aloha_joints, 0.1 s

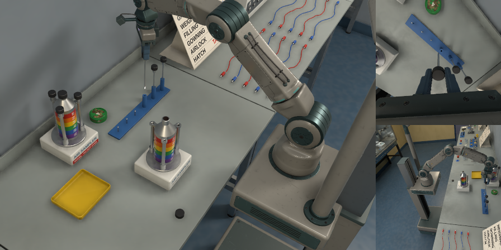R joints -3 48 -19 64 15 70 -63, 699 -77 285, 0 0 -100, 74 -68 0, 25. Torso joints 614. Base. Camera -51 996 1249, 32 -63 -71, -85 -52 8
[-0.049, 0.837, -0.330, 1.116, 0.263, 1.227, -1.094, 0.22, 0.614, 0.000, 0.000, 0.000]

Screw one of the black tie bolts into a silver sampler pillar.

[-0.065, 0.786, -0.304, 1.172, 0.232, 1.215, -1.190, 0.00, 0.614, 0.000, 0.000, 0.000]
